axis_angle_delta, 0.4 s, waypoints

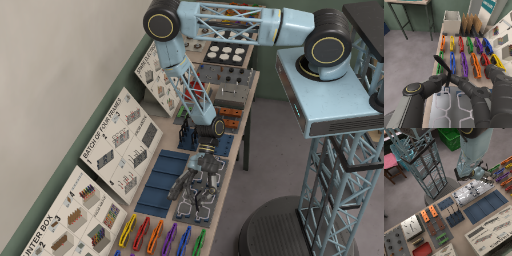R 504 146 133, 31 76 -57, 93 -38 0, 3, tips 0 -14 176, 30 95 176, 0 13 178, -30 95 176. Camera 528 1028 1390, -2 -71 -71, -99 10 -7

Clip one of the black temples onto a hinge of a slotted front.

position: 0.0 0.2 -2.3; rotation: -0.85 -0.05 -0.53 0.3; gripper: 0.0; thumb: 0.0 1.0 -0.4; index: 0.0 0.0 0.0; middle: 0.0 -1.6 -0.7; ring: 0.0 0.0 0.0
